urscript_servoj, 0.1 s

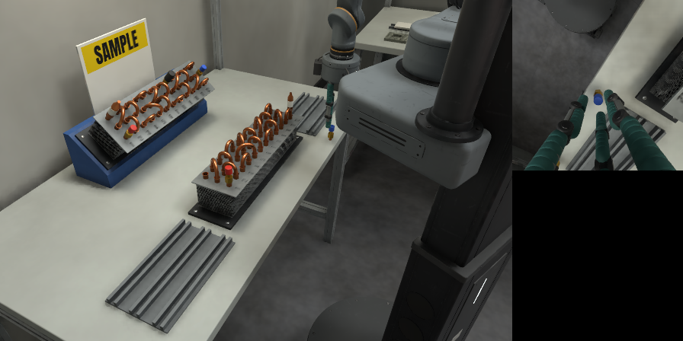R joints 78 -80 61 114 0 6 -11, 415 -145 71, 0 0 -100, -17 98 0, 33. Torso joints 871. Base. Camera -292 692 678, 64 -49 -60, -61 -79 0
servoj([1.3657, -1.3910, 1.0684, 1.9895, 0.0023, 0.0975, -0.2001])
rq_move(190)
set_torso([0.871])
set_base([0.000, 0.000, 0.0000])

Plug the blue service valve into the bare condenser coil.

servoj([1.3645, -1.3931, 1.1213, 1.9647, 0.0212, 0.0627, -0.1979])
set_base([0.000, 0.000, 0.0003])
